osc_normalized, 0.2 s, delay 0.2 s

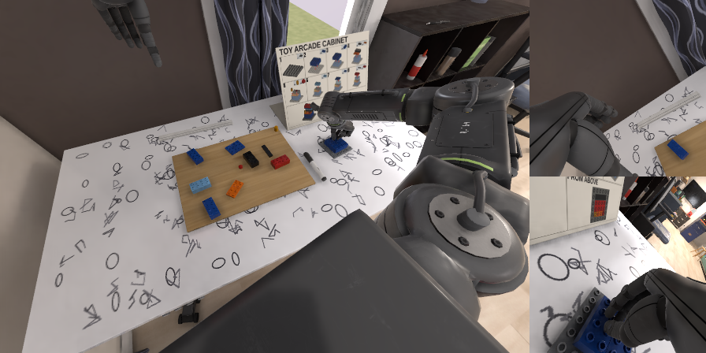R 432 -578 752, 0 0 -100, -4 -100 0, 1, tips 13 33 104, 20 47 105, 5 47 105, -9 34 56, -18 33 51. L 561 -81 1121, 0 0 -100, -100 0 0, 81, tips 13 10 103, 18 -89 104, 3 -90 105, -11 -90 102, -24 -88 86. Base. Head -33 55. Camera 113 -41 1280, 48 -32 -82, -55 -84 0

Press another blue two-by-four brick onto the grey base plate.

[0.000, 0.002, -0.030, 0.000, 0.000, 0.000, 0.82, 0.000, 0.000, 0.000, 0.006, 0.002, 0.005, 0.000, 0.000, 0.000, 0.000, 0.000, 0.000, 0.000, 0.000, 0.000, -0.002, 0.003, 0.001, 0.000, 0.000, 0.000, -1.00, 0.000, 0.000, 0.000, 0.000, 0.000, 0.000, 0.000, 0.000, 0.000, 0.000, 0.000, 0.000, 0.000, 0.000, 0.000, 0.000, 0.000, 0.000, 0.000, 0.000]
